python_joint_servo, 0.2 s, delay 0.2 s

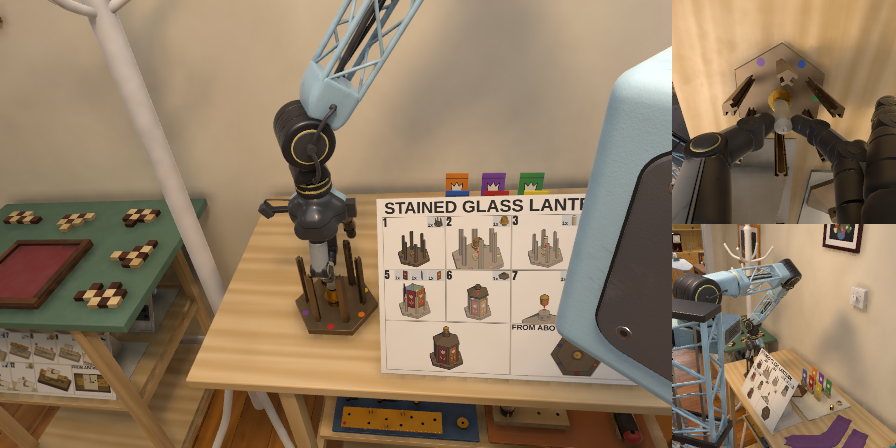R joints 29 85 39 95 84 -40 -66, 701 -1 116, 5 -3 -100, 70 -71 6, 14, tips 0 -21 175, 30 106 172, 0 16 178, -30 96 176. Torso joints 885. Camera 143 308 680, 69 -42 -60, -59 -79 -13
arm.servo_j([0.505, 1.489, 0.684, 1.665, 1.474, -0.702, -1.151])
arm.gripper.move(0.014)
arm.move_thumb(0.000, -0.021, 0.175)
arm.move_index(0.030, 0.106, 0.172)
arm.move_middle(0.000, 0.016, 0.178)
arm.move_ring(-0.030, 0.096, 0.176)
torso.move(0.885)

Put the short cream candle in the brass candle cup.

arm.servo_j([0.503, 1.506, 0.678, 1.647, 1.476, -0.695, -1.161])
arm.gripper.move(0.000)
arm.move_thumb(0.000, -0.014, 0.173)
arm.move_index(0.030, 0.108, 0.171)
arm.move_middle(0.000, 0.005, 0.173)
